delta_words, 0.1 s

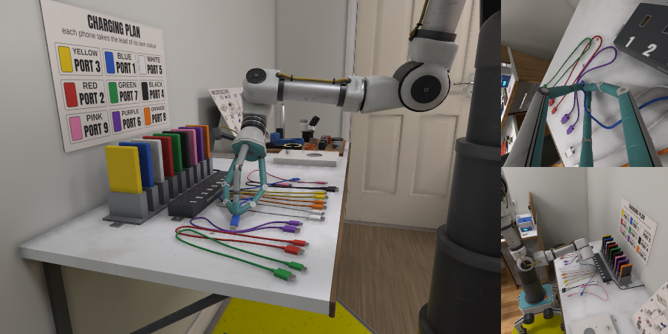R -32 259 641, -17 70 -69, 17 71 68, 4, tips 0 -12 202, 6 1 197, 3 7 195. Base. Camera 286, 0 25 97, 100 2 0

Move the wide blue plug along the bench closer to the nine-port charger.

R left 2 up 14 close 4t500503498i494500500m499495501 B500500500
